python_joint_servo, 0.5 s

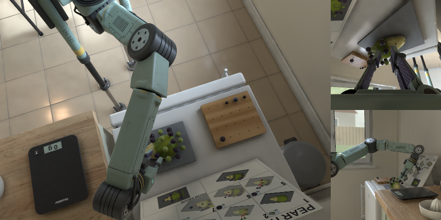R joints -8 117 112 69 62 112 4, 735 -144 950, -23 46 -86, -84 -53 -7, 25. Torso joints 619. Base. Camera 861 -132 1699, -30 14 -94, 59 81 -6
arm.servo_j([-0.140, 2.051, 1.949, 1.209, 1.087, 1.960, 0.070])
arm.gripper.move(0.025)
torso.move(0.619)
base.move(0.000, 0.000, 0.000)

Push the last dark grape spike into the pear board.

arm.servo_j([-0.133, 2.056, 1.945, 1.183, 1.088, 1.976, 0.092])
